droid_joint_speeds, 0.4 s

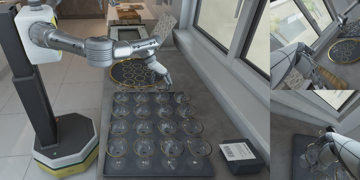R joints 68 75 -71 93 -125 81 -87, 647 -442 110, 0 0 -100, 59 -81 0, 77, tips 11 6 134, 25 97 135, 6 100 135, -11 98 131. L joints 10 95 19 127 110 -54 3, 517 347 384, 23 -21 -95, -71 63 -31, 104, tips 9 10 133, 25 -112 135, 6 -113 135, -11 -113 131. Torso joints 685. Base. Camera 227 -1237 704, 26 77 -58, 95 -32 0

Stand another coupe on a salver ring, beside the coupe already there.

[0.02, 0.01, 0.01, 0.01, 0.02, 0.02, -0.01, 0.40, 0.000, 0.000, 0.000, 0.000, 0.000, 0.000, 0.000, 0.000, 0.000, 0.000, -0.004, 0.000, 0.00, 0.00, 0.00, 0.00, 0.00, 0.00, 0.00, 0.00, 0.000, 0.000, 0.000, 0.000, 0.000, 0.000, 0.000, 0.000, 0.000, 0.000, 0.000, 0.000, 0.000, 0.000, 0.000, 0.000]
